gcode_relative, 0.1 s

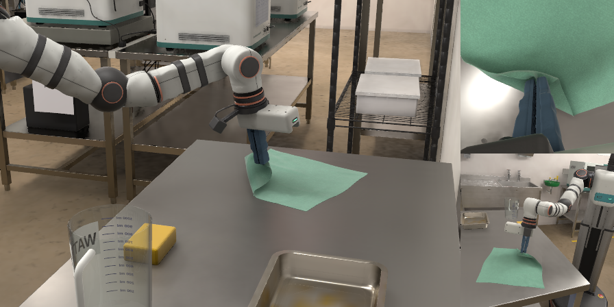R 594 -284 52, 22 -1 -98, 39 -92 10, 2. Camera -110 -1406 523, 46 82 -33, 87 -49 0

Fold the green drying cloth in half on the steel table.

G91 G1 X14.4 Y-9.8 Z2.7 A-1.2 B-3.2 C-0.1 S0.0
